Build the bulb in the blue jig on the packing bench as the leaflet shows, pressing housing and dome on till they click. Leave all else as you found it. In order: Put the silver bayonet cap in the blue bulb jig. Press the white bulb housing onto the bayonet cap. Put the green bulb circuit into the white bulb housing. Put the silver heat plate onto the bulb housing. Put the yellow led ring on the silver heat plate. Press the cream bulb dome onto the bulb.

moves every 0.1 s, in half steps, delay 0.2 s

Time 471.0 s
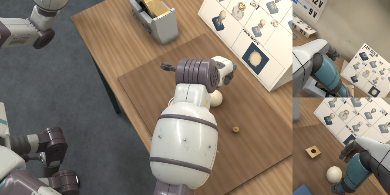C557 R520722390500600500565500576078t521508653i534606654m509606655e468692263 L461684489575540447446490417119t521513652i530370654m506370654e344758505

R500512500t500501500i500499500
R500526500t500505500i500497500m500498500e497502494
R499538501t500502500i500499500
R499544501t500502500i500499500
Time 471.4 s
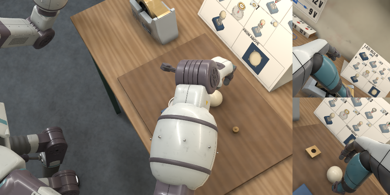C557 R520724390500600500565500576073t522511653i534604655m509604654e468692263 L461684489575540447446490417119t521513652i530370654m506370654e344758505

R500536503
R500524500
hold
hold
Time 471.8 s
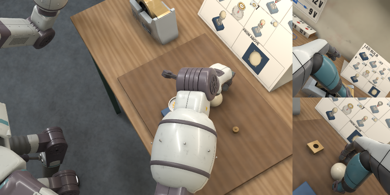C557 R520732391500600500565500576070t522512653i534603655m509603654e467695263 L461684489575540447446490417119t521513652i530370654m506370654e344758505

hold
Rt500503500i500497500m500496500
Rt500504500i500495500m500495500
Rt500504500i500495500m500495500
Rt500504500i500495500m500495500
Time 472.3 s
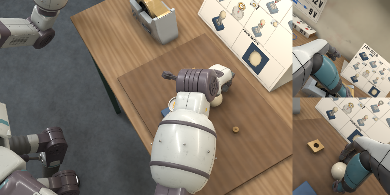C557 R520732391500600500565500576067t522514653i533601655m509601654e467695263 L461684489575540447446490417119t521513652i530370654m506370654e344758505

Rt500504500i500495500m500495500
Rt500504500i500495500m500495500
Rt500504500i500495500m500495500
Rt500504500i500495500m500495500
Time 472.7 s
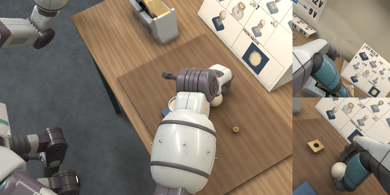C557 R520732391500600500565500576056t522519653i533595655m509595654e467695263 L461684489575540447446490417119t521513652i530370654m506370654e344758505

Rt500504500i500495500m500495500
Rt500499500i500498500m500501500
R500494500t500507499i500498499m500498499
R500480500t500514498i499495499m499494498
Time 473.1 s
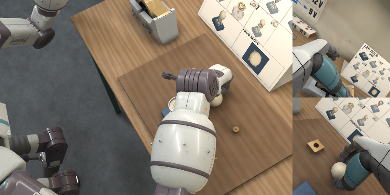C557 R520732391500600500565500576049t522520654i534590655m509590655e467695263 L461684489575540447446490417119t521513652i530370654m506370654e344758505

R497460497t501519497i499492499m499491498
R491440495i499492499
R481422488t501518497i499490498m500490498
R468412482e498460485
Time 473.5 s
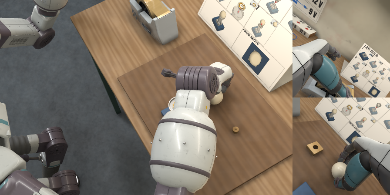C557 R519728390500600500565500576047t521523653i533590655m509590654e467694263 L461684489575540447446490417119t521513652i530370654m506370654e344758505

R453414474e492456476
R439426463e481462464
R427444455e472470456
R421458450e463472448
